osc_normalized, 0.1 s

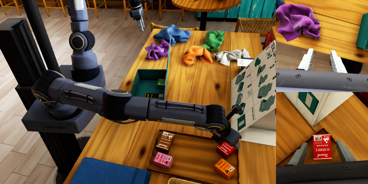R 765 -262 73, 38 32 -87, 70 -71 5, 67. L 353 434 240, 18 0 -98, 0 -100 0, 40. Base. Camera 553 -869 808, -16 76 -63, 99 13 -9

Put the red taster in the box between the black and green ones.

[0.003, 0.002, -0.065, 0.000, 0.000, 0.000, -0.22, 0.000, 0.000, 0.000, 0.000, 0.000, 0.000, 0.28, 0.000, 0.000, 0.000]
